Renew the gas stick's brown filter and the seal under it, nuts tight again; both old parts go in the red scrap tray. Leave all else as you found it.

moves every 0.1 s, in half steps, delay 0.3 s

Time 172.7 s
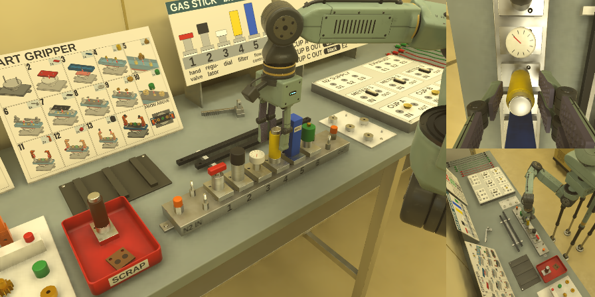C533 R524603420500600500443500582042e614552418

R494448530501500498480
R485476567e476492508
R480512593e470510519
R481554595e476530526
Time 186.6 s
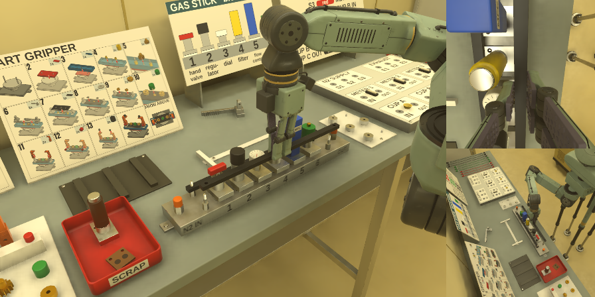C533 R523605410500600499557499418013e611560422

hold
R500500500
R500504500
R498508499
R498510499
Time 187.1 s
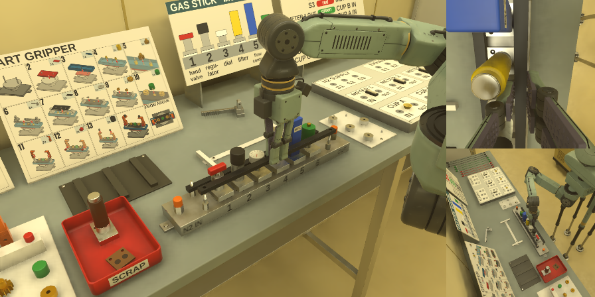C533 R522608411500600500557500418013e611562423

R500510500
R502510501
R500510500
R500510500
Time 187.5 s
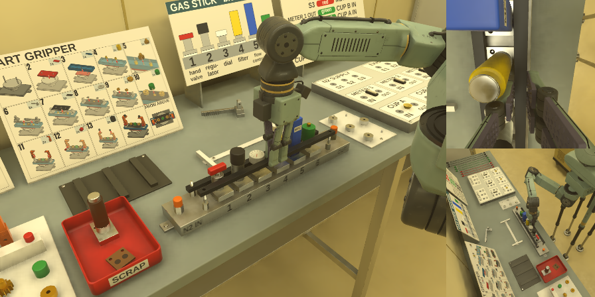C533 R522610411500600500557500418013e611563423

R500510500
R500512500e503498499
R500510500
R500510500
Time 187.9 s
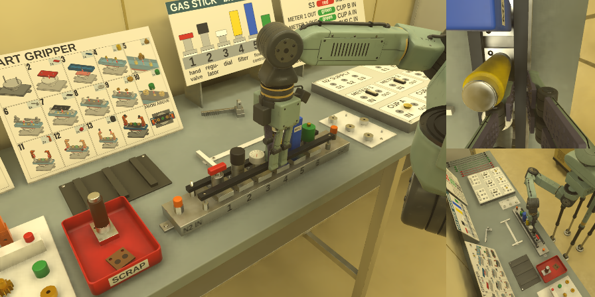C533 R522612411500600500557500418013e611564423

R500510500
hold
hold
R500502500500500500510
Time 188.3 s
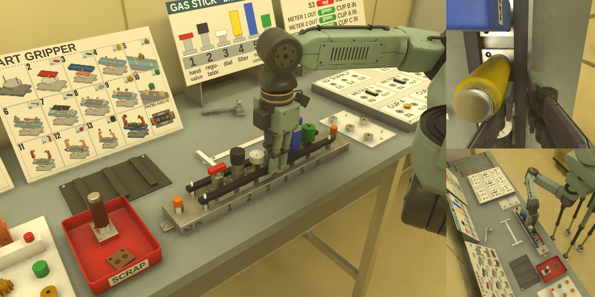C533 R522615411500600500557500418013e611564423

R500502500500500500507
hold
hold
R500496500
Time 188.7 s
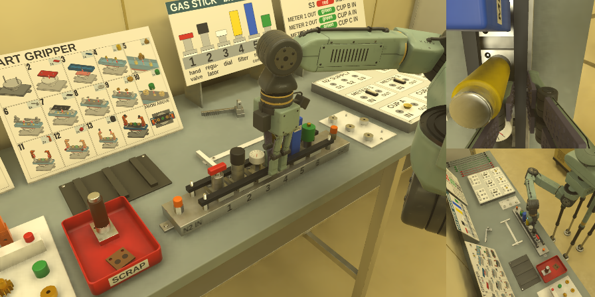C533 R522616411500600500557500418014e611565423

R500480500
R503462499
R508450488
R517442476
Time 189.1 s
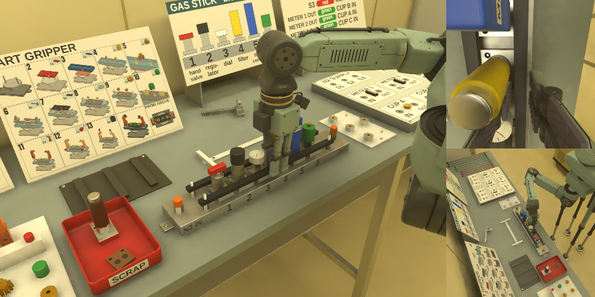C533 R522616411500600500557500418020e611565423

R526436467e517466481
R531430471500496500510e521466478
R535428504500486500500e530464470
R539430541498476499500e535470468
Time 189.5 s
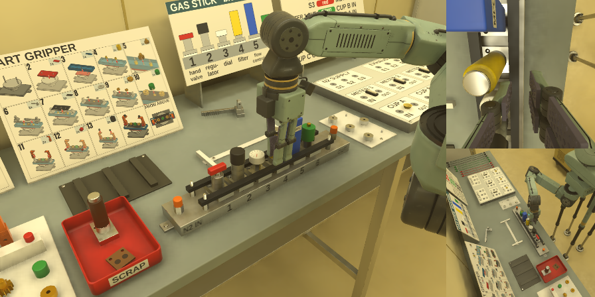C533 R524605409500600500557500418021e612561422

R549454577498472499500e544482465
R558480599499468497500e547498468
R562498607501466498500e543500468
R562506607500466500500e537496468
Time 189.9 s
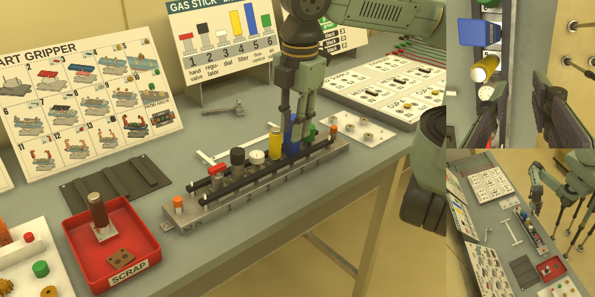C533 R532590409499600500565501424031e619553415

R562522607502466501500e531506477
R558542601503466499500e524512485
R557558598503466499500e520518490
R556566594503468499500e515534501
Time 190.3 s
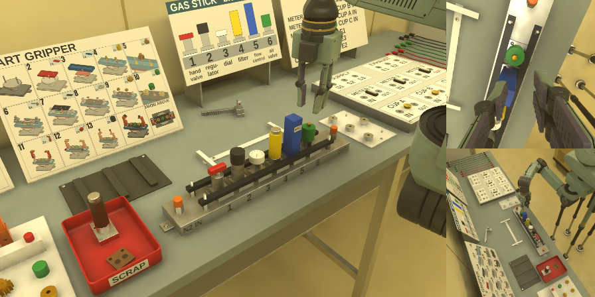C533 R545587432500600499582500442030e628553408

R556570594503466499500e512550508
R554570593503466499500e507550511
R551568590502468501500e499546515
R550564587502468501500e494544517
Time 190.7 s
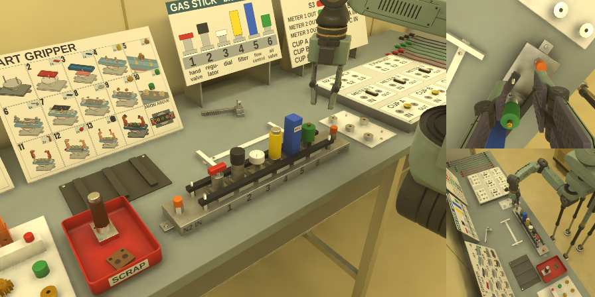C533 R558598453500600499593500464030e632558407

R539552569503474499500e493530513
R525536545503484499500
R513518524503492499500
hold
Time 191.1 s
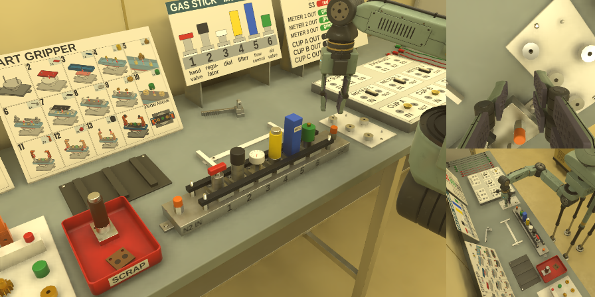C533 R570613472499600499599500489030e632568410

R500502500
hold
R500504500
R499516502
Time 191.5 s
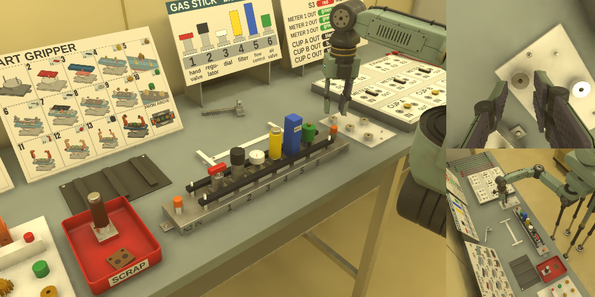C533 R573617478500600499600500497031e631571411

R499526502
R498532499
R500528500
R500518500
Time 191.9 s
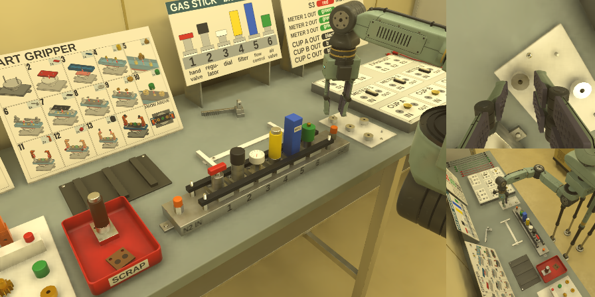C533 R573619479500600500600500496031e632572411

R500506500502500501484
hold
hold
hold
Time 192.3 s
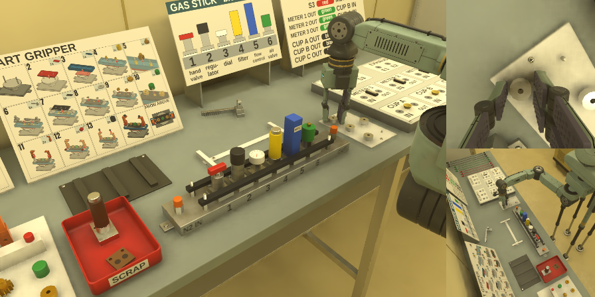C533 R573624479500600499600500496030e632575411

hold
hold
R500500500500500500490
hold
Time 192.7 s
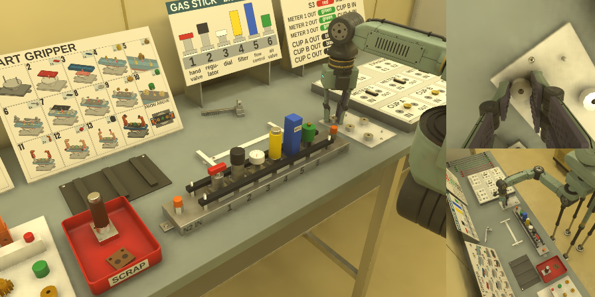C533 R573625479500600500600500496023e632575411

hold
hold
hold
hold
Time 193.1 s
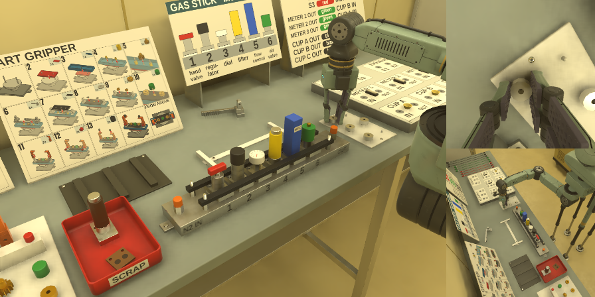C533 R573625479500600500600500496022e632575411

R498482499500498500500
R496466494500494500500e496474501
R486454478500480500500
R475448462500464500500
R461440442498450499500
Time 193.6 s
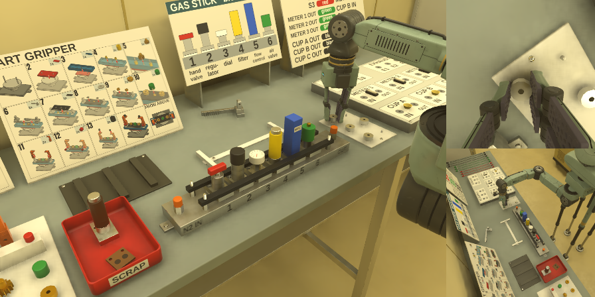C533 R573622478500600500600500498022e632575411

R449438427498440499500e500454489
R441448414498434499500e498444487
R440466411498434499500e498468493
R448486420497442501500e497496501
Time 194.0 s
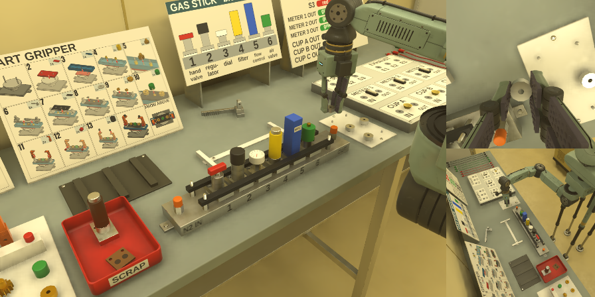C533 R566610468500600500596500528022e633569410

R457502436497454501500e496506505
R472516460497464501500
R489524483497476501500
R497520497498488499500
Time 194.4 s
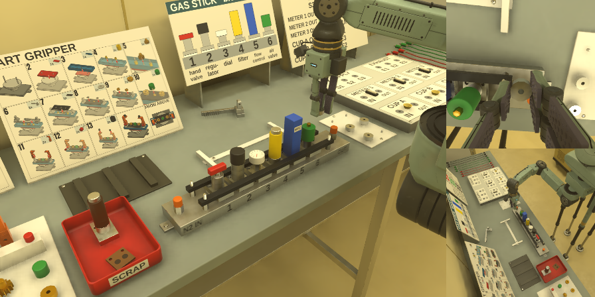C533 R554604451500600501574499567022e632561408

R500508500500496500500
hold
hold
hold
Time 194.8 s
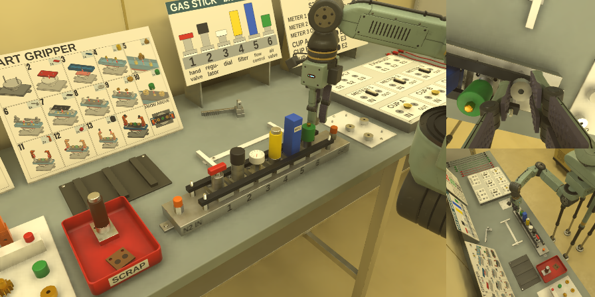C533 R551608447500600500562500578022e632565410

R500504500
R500508500
R500510500
R500510500
R500510500
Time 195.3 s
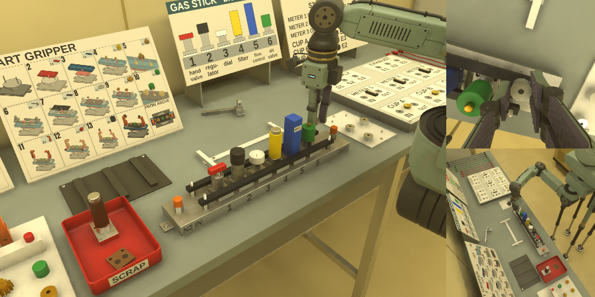C533 R552608447500600500563500578022e632565410

R500510500
R500510500
R500510500
hold
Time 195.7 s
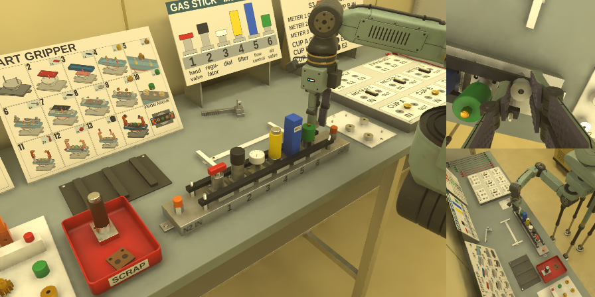C533 R552610447500600500563500578022e632566410

hold
hold
hold
R500502500500548500500e503478492
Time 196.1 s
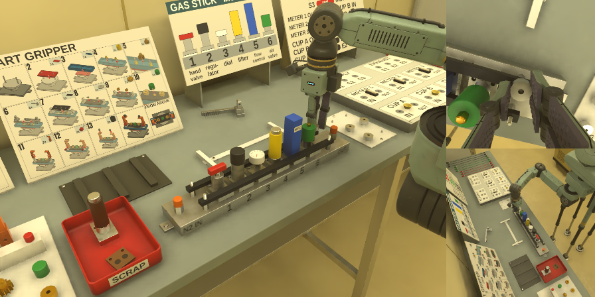C533 R552612447500600500563500578022e632567410

R500502500500598500500
R500502500500618500500e500464489
R500502500500616500500
R500502500500616500500e498464489
R500502500500616500500
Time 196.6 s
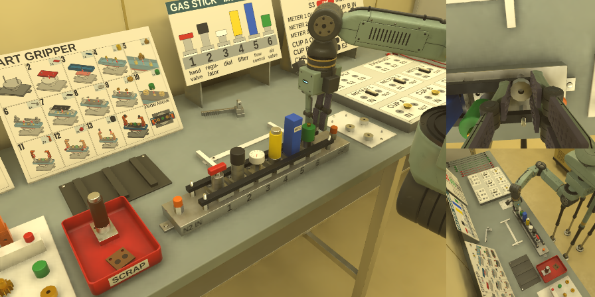C533 R552612447500600500591500540022e633564409

R500502500500618500500e494460487
R501502498500618500500e498484495
R501500498500618500500
R501500498500616500500e501508503
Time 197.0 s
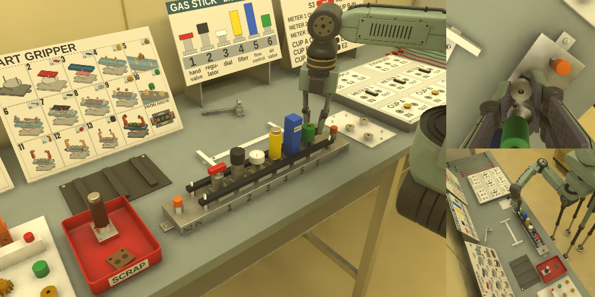C533 R551612447500600500589500455022e632556406

R501500498500618500500
R501500498500618500500e500502500
R501500498500616500500e500502500
R501500498500618500500
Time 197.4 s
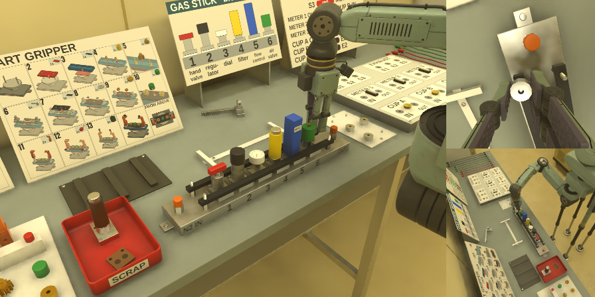C533 R551612447500600500519500402022e632554406

R501500498500618500500e502502501
R501500498500620500500
R499500497500616500500e501506503
R499500497500616500500
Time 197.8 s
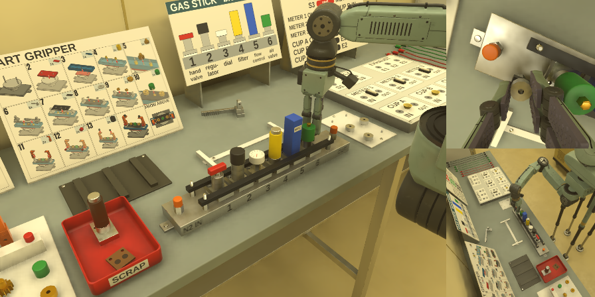C533 R552612447500600500436500423022e632553405

R499500497499616502500e502506501
R499500497499618502500
R499500497500618500500e501508503
R499500497500616500500
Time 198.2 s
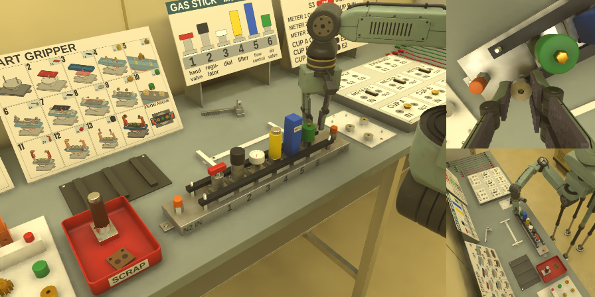C533 R552612447500600500400500501022e632553405

R499500497499616502500e502506501
R499500497500602500510e501506503
R498500499500518500506
R498500499499430502500
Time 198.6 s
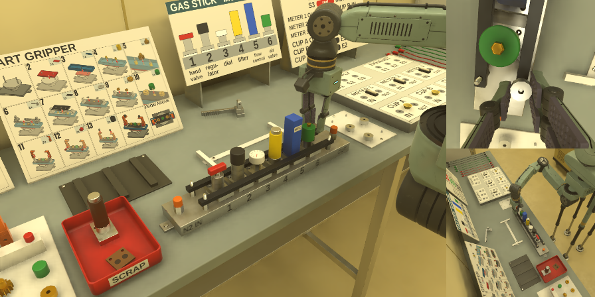C533 R552612447500600500439500579022e632553405

R500500500499390502500e505540510
R500500500500384500500
R498500499500384500500e500532511
R500500500500384500500
